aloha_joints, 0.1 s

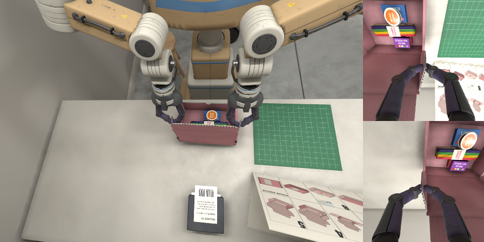R joints 106 10 -109 96 -71 -4 87, 449 -116 976, 29 0 -96, 2 100 1, 0, tips 0 -7 145, 0 6 146. L joints 106 7 -109 93 -71 -3 88, 453 106 979, 29 1 -96, -4 100 -1, 0, tips 0 7 145, 0 -6 146. Torso joints 546. Base. Camera 659 20 1573, -33 -16 -93, -8 99 -15
[1.846, 0.124, -1.899, 1.624, -1.246, -0.049, 1.534, 0.00, 0.000, 0.007, 0.145, 0.000, -0.006, 0.146, 1.843, 0.169, -1.900, 1.682, -1.239, -0.073, 1.524, 0.00, 0.000, -0.007, 0.145, 0.000, 0.006, 0.146, 0.546, 0.000, 0.000, 0.000]

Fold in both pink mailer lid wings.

[1.864, 0.066, -1.937, 1.626, -1.246, -0.048, 1.704, 0.00, 0.000, -0.021, 0.127, 0.000, 0.035, 0.113, 1.851, 0.114, -1.921, 1.685, -1.255, -0.086, 1.702, 0.00, 0.000, 0.021, 0.126, 0.000, -0.036, 0.113, 0.547, 0.000, 0.000, 0.000]
